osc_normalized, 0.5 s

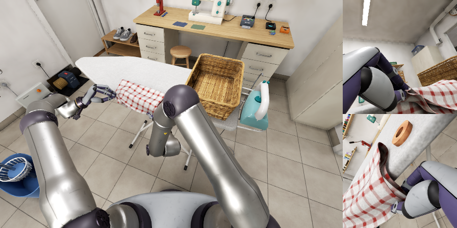R 514 109 827, 58 81 -11, 74 -57 -34, 1, tips 17 40 138, 23 58 139, 5 56 140, -12 53 134. L 581 307 902, 20 -92 -33, -36 25 -90, 0, tips 12 -40 135, 22 -49 136, 6 -53 138, -12 -52 134. Camera 44 0 1436, 61 0 -79, -1 -100 0

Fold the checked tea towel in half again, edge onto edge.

[0.000, 0.000, 0.000, 0.000, 0.000, 0.000, 1.00, 0.004, 0.014, -0.015, 0.000, -0.013, -0.008, 0.000, -0.009, -0.004, 0.000, 0.000, 0.000, 0.000, 0.000, 0.000, 0.000, 0.000, 0.000, 0.26, -0.026, 0.336, 0.118, 0.031, -0.318, 0.084, 0.000, -0.261, 0.046, -0.020, -0.197, 0.009]
